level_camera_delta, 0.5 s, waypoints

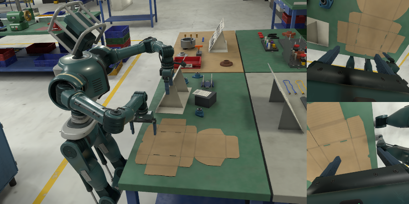R -120 857 1315, 0 100 0, -98 0 20, 110. L 33 685 1481, 0 100 0, -21 0 -98, 105. Base. Camera 986, -4 46 89, 100 8 0

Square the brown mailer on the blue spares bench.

R500540500501500501500 L500610480500500500459 B500500500
